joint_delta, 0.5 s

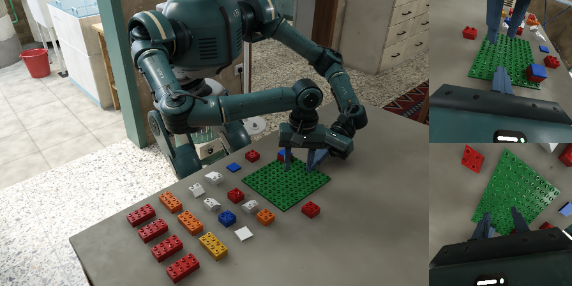R joints 74 20 -74 79 -108 97 103, 523 -86 61, 1 -2 -100, -74 -68 0, 44. L joints 55 29 -71 73 -53 50 -81, 514 -10 21, -1 -92 -40, -100 1 -1, 0. Torso joints 340. Base. Camera 952 -687 626, -66 50 -56, 63 78 -4

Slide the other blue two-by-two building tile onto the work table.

R493503482604518505384500 L499497492493492498502500
